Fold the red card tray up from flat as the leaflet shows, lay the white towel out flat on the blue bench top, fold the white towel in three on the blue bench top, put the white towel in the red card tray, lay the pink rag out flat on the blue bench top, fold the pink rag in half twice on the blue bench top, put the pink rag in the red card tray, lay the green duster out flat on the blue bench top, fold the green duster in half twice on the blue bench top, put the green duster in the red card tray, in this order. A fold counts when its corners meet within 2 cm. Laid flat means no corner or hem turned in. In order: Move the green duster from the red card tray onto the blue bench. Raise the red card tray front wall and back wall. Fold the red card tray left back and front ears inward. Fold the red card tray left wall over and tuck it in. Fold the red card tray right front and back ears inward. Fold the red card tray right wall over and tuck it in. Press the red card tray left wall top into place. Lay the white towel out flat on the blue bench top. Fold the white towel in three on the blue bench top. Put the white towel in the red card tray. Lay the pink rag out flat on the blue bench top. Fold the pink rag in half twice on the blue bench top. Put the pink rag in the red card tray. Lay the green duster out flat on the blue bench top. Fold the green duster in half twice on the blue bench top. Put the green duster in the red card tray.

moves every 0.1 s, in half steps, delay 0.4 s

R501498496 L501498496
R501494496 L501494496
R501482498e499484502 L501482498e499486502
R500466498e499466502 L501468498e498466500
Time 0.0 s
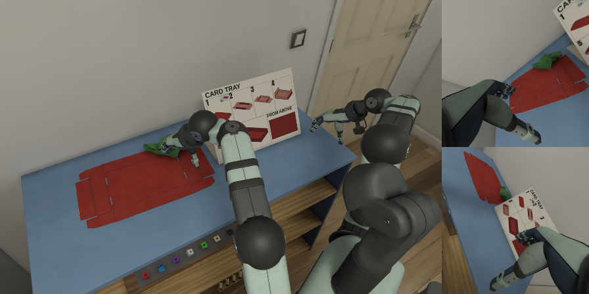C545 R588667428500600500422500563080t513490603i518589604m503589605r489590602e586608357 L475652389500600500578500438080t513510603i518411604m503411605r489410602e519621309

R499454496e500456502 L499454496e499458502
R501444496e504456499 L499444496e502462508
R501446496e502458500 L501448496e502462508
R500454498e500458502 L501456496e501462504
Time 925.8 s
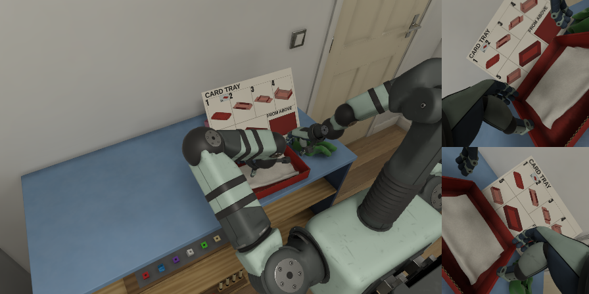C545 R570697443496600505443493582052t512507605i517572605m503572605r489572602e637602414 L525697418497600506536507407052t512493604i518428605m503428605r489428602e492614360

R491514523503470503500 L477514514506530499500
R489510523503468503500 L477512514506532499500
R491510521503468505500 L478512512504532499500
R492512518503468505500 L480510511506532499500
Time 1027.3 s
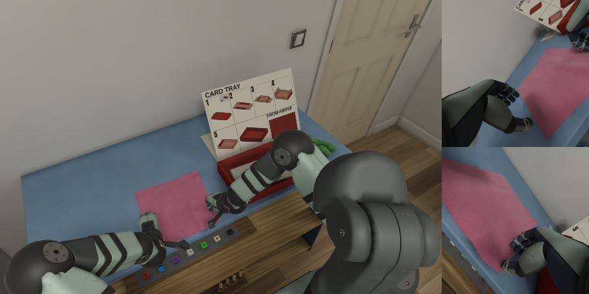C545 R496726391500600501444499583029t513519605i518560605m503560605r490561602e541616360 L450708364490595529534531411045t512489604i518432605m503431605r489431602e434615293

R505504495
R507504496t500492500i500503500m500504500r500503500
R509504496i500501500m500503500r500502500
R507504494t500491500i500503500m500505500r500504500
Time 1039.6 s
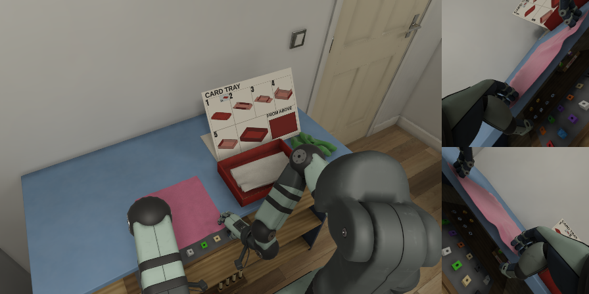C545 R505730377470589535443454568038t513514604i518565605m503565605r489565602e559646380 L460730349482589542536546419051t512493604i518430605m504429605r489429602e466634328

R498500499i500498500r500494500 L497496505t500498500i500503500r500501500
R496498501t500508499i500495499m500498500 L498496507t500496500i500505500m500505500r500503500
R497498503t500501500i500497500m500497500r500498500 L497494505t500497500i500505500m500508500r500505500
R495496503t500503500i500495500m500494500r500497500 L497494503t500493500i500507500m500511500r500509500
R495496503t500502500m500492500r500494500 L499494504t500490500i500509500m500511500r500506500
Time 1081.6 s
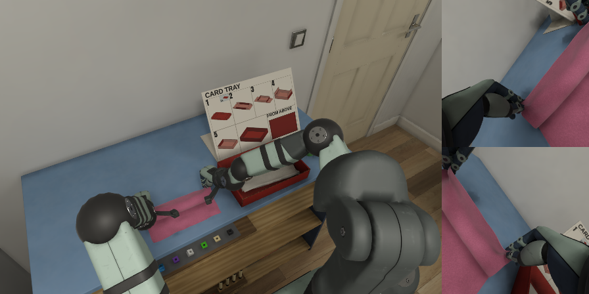C545 R487706409490599513441484579000t513538604i520542606m504542605r489538602e561618374 L441707384495599515537516408000t512461604i520457606m503460605r489462602e457607311

R473488550487500489500 L475488550484500494500
R473490548487500489500 L475490548484500494500
R480494542487500491500 L477492541484500494500
R486498536488500493500 L480494534486500495500
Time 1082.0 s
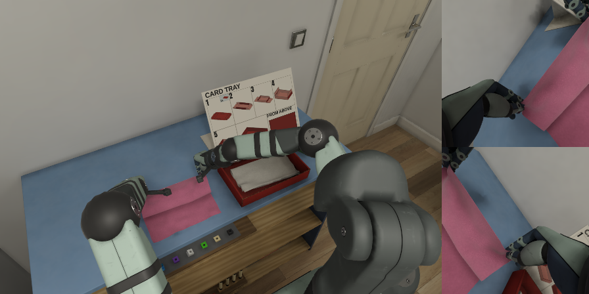C545 R483700418498600502440497580000t513538604i520543606m504542605r489538602e554620372 L436701393499600503537503407000t512461604i520457606m503460605r489462602e458611314

R491502531490502494500 L484498527491500496500
R493504520495502497500 L490504517493500498500
R498508507 L495510505
R510512491503500503500 L504514491502500501500
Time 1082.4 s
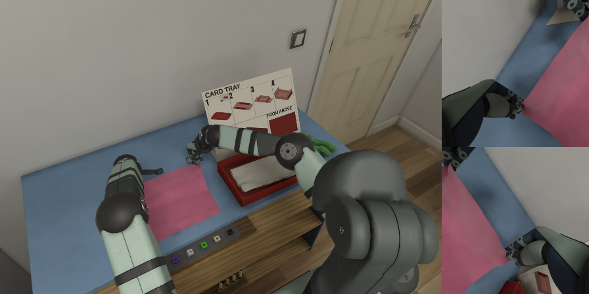C545 R477699429506599492440510579000t513538604i520543606m504542605r489538602e541632368 L431699403504599490537489408000t512460604i520457606m503460605r489462602e459622321

R519510477507500502500 L511512479507500504500
R523504467507500502500 L515508471507500504500
R526506463507500504500 L518506467507500504500
R526508463510500506500 L519506462509500504500
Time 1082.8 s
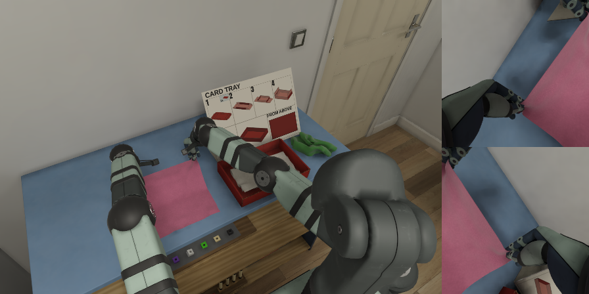C545 R475702433508599488441515579000t513538604i520543606m504542605r489538602e536641366 L429701407506599486536485408000t512460604i520457606m503460605r489462602e459628323

R524506463510500508500 L519506460514500505500
R521504462511500510500 L517504461514500505500
R521502462511500510500 L517502461514500505500
R522502464513500509500 L519500462514500505500
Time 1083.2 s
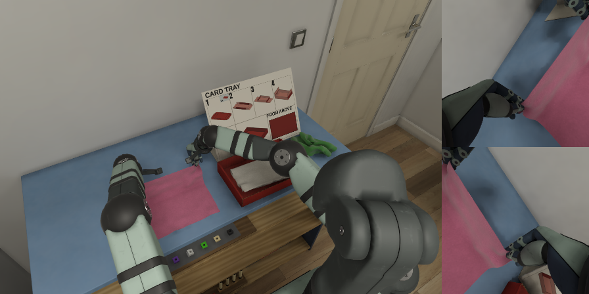C545 R479703426505600493440508580000t513538604i520543606m504542605r489538602e548630372 L432704401503600492537491407000t512460604i520457606m503460605r489462602e458619319

R522502464513500509500 L521502462514500507500
R522504464513500509500 L521504462514500507500
R517502471510500508500 L515502469512500505500
R511500485 L506500484507500502500
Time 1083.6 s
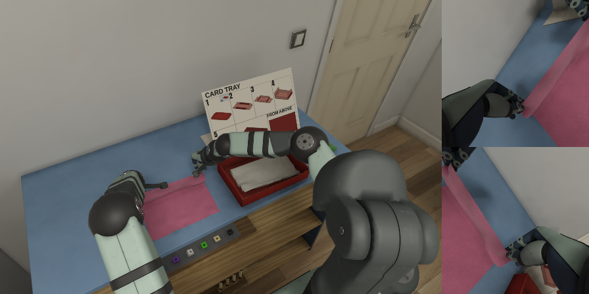C545 R483704418498600502440498580000t513538604i520543606m504542605r489538602e558624375 L436705393500600502537502407000t512461604i520457606m503460605r489462602e457611314

hold
R502500500
L501500498
hold
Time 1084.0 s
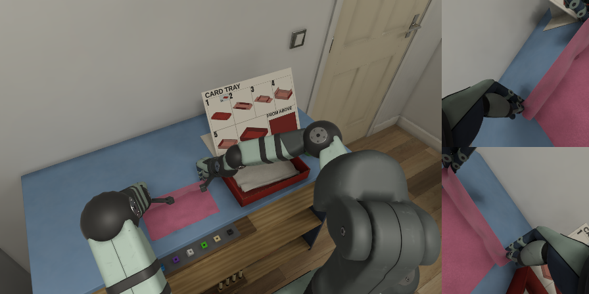C545 R486705412492599510440487579000t513538604i520543606m504542605r489538602e563622376 L439705387495599511537512408000t512461604i520457606m503460605r489462602e457608311

hold
hold
hold
R507510486505500503500 L505508486504498501500e489506499
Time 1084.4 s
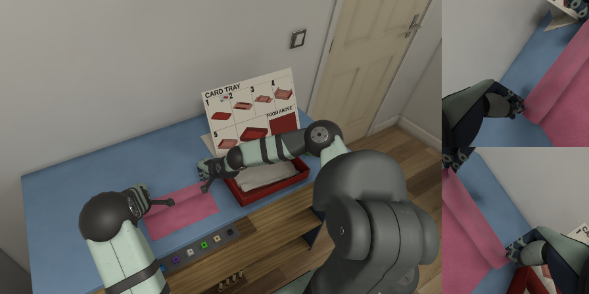C545 R486705412492599510440487579000t513538604i520543606m504542605r489538602e563622376 L439706387496599512537512408000t512461604i520457606m503460605r489462602e457608311

R512520474508500506500 L510516475509498504500
R513524470508500508500e509518510 L513520470512498505500
R513524468508500508500 L513520470511498503500
R515526469510500506500 L515524469509498504500
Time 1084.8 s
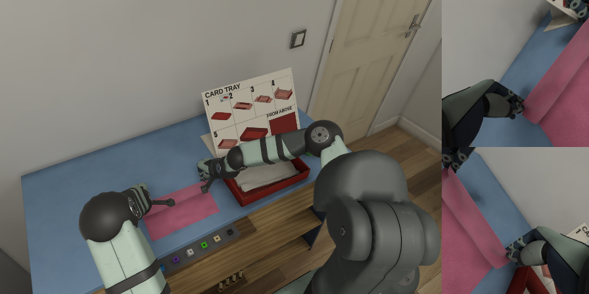C545 R486705412492599511440487579000t513538604i520543606m504542605r489538602e563622376 L439706387495599512537513408000t512461604i520457606m503460605r489462602e456608311

R515526471507500504500 L515526469509500504500
R514526472507500504500 L514528472509500504500
R512526474508500506500 L512528474507500504500
R513526476505500505500 L511524479507500502500
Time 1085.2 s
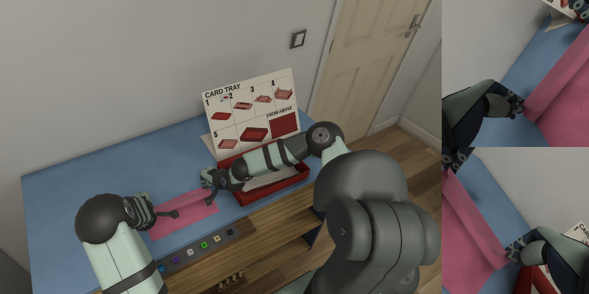C545 R489711405487598517441478578000t513538604i520543606m504542605r489538602e564625377 L442710381492598520538521410000t512461604i520457606m503460605r489462602e455609311

R514524480505500503500 L512522481504500501500
R510520483505500503500 L510522481504500501500
R508520483503500503500 L508520482505500503500
R509516487 L507516486
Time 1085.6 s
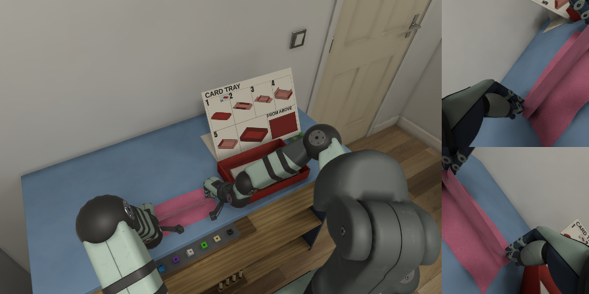C545 R491717400483596522442472577000t513538604i520543606m504542605r489538602e563628378 L445717375489596526537528411000t512461604i520457606m503460605r489462602e454613313

R510514489 L507514488
R508512490 L505512488
R506508490 L504508491
R504502493 L502504493
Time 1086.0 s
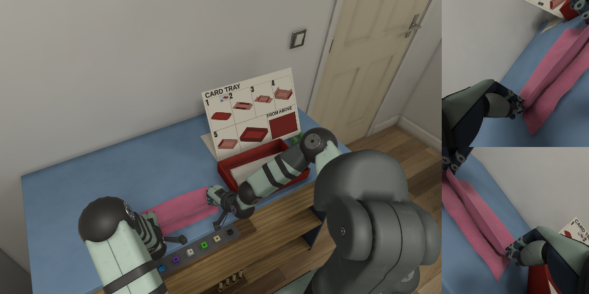C545 R493721397481595525443469576000t513538604i520543606m504542605r489538602e562631379 L446721372488595529537531412000t512461604i520457606m503460605r489462602e453617315

hold
hold
hold
R501498498500500498500t502517492i497487494m500495497r500501501 L501498498498500499500t502483493i496514494m501505497r500499500
